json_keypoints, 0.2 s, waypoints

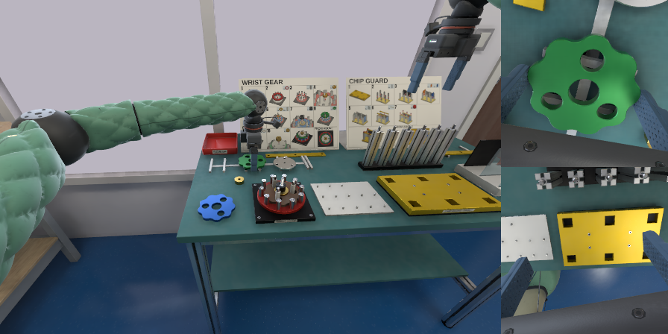R 613 -643 299, 0 0 -100, 0 -100 0, 110. L 796 -187 24, 0 1 -100, -99 17 0, 104. Base. Camera 148 -27 424, 82 -19 -54, -23 -97 0
{"right": {"points": [613.3, -642.7, 418.7, 613.1, -577.6, 298.8, 613.1, -707.6, 298.6]}, "left": {"points": [795.8, -188.1, 144.5, 734.9, -176.6, 24.4, 857.5, -197.7, 24.6]}, "base": [0.0, 0.0, 0.000]}

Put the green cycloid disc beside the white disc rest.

{"right": {"points": [613.6, -642.9, 418.4, 613.3, -577.7, 298.5, 613.4, -707.7, 298.3]}, "left": {"points": [795.2, -188.7, 141.6, 731.5, -176.7, 21.5, 859.6, -198.8, 21.7]}, "base": [0.2, -0.1, 0.000]}
